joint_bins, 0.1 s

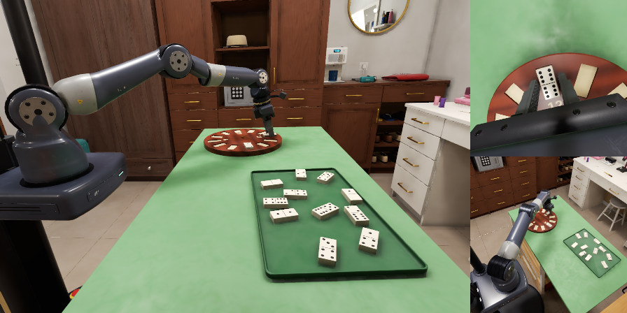R joints -40 80 18 -7 71 28, 637 451 37, 23 5 -97, 23 -97 0, 35. Torso joints 505. Base. Camera 583 -564 316, -9 93 -35, 100 8 -4

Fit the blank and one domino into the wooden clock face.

128 127 127 128 130 128 81 128 128 128 128
